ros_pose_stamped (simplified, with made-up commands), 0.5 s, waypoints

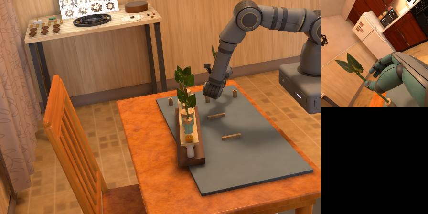R 368 -281 137, 18 -98 -4, -98 -18 0, 18, tips 12 24 104, 18 55 105, 3 54 105. Base. Camera 752 1483 845, -6 -90 -43, -99 12 -11
pose: {position: {x: 0.3681, y: -0.2813, z: 0.1371}, orientation: {x: 0.552, y: -0.464, z: 0.531, w: 0.444}}
gripper: {position: 0.0180}
thumb: {thumb_x: 0.0124, thumb_y: 0.0241, thumb_z: 0.1041}
index: {index_x: 0.0180, index_y: 0.0549, index_z: 0.1055}
middle: {middle_x: 0.0032, middle_y: 0.0545, middle_z: 0.1051}
base: {forward: 0.0000, left: 0.0000, turn_left: 0.000}

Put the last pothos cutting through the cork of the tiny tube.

pose: {position: {x: 0.3723, y: -0.3078, z: 0.1362}, orientation: {x: 0.553, y: -0.464, z: 0.531, w: 0.443}}
gripper: {position: 0.0179}
thumb: {thumb_x: 0.0124, thumb_y: 0.0236, thumb_z: 0.1041}
index: {index_x: 0.0180, index_y: 0.0551, index_z: 0.1055}
middle: {middle_x: 0.0032, middle_y: 0.0538, middle_z: 0.1050}
base: {forward: 0.0002, left: 0.0001, turn_left: 0.000}
